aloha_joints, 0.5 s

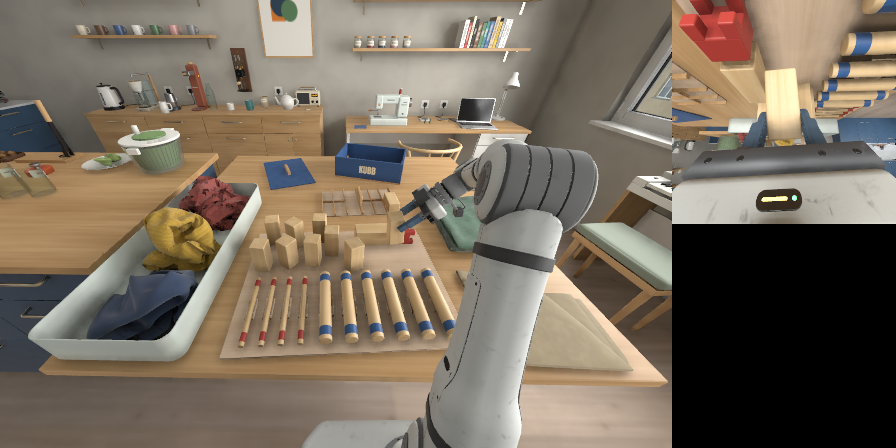R joints 22 28 89 43 85 52, 590 -48 980, 1 72 -69, -100 -5 -7, 45. Torso joints 361. Base. Head 0 37. Camera 10 149 1407, 80 -1 -60, -1 -100 0
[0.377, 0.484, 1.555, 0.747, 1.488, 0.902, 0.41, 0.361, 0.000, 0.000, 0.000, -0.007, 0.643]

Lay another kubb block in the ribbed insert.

[0.122, 0.519, 1.234, 0.425, 1.420, 0.833, 0.32, 0.361, 0.000, 0.000, 0.000, -0.007, 0.643]
